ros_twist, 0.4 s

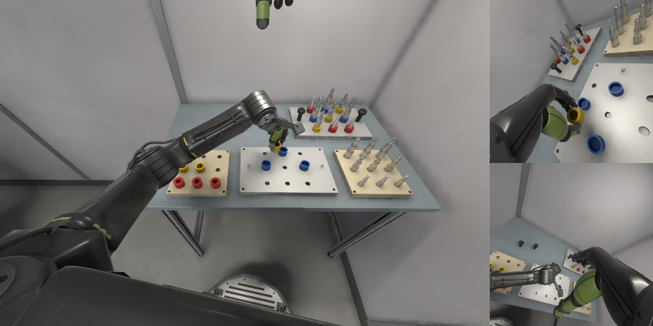R 424 42 495, 0 0 -100, 100 0 0, 96, tips 15 -12 123, 21 106 124, 4 106 125, -13 107 122, -28 104 102. L 566 -11 100, 0 0 -100, -90 44 0, 27, tips 15 -24 124, 25 -67 126, 7 -66 125, -10 -41 57, -22 -41 51. Base. Camera 99 15 550, 62 11 -77, 18 -98 0

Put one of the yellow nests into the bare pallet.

right_twist: {linear: {x: 0.000, y: -0.003, z: 0.000}, angular: {x: 0.00, y: 0.00, z: 0.00}}
right_gripper: {position: 0.096}
right_thumb: {thumb_x: 0.000, thumb_y: 0.000, thumb_z: 0.000}
right_index: {index_x: 0.000, index_y: 0.000, index_z: 0.000}
right_middle: {middle_x: 0.000, middle_y: 0.000, middle_z: 0.000}
right_ring: {ring_x: 0.000, ring_y: 0.000, ring_z: 0.000}
right_little: {little_x: 0.000, little_y: 0.000, little_z: 0.000}
left_twist: {linear: {x: 0.086, y: -0.193, z: -0.031}, angular: {x: 0.01, y: 0.00, z: -0.07}}
left_gripper: {position: 0.013}
left_thumb: {thumb_x: 0.000, thumb_y: 0.000, thumb_z: 0.000}
left_index: {index_x: 0.000, index_y: 0.000, index_z: 0.000}
left_middle: {middle_x: 0.000, middle_y: 0.000, middle_z: 0.000}
left_ring: {ring_x: 0.000, ring_y: 0.000, ring_z: 0.000}
left_little: {little_x: 0.000, little_y: 0.000, little_z: 0.000}
cmd_vel: {linear: {x: 0.000, y: 0.000}, angular: {z: 0.000}}
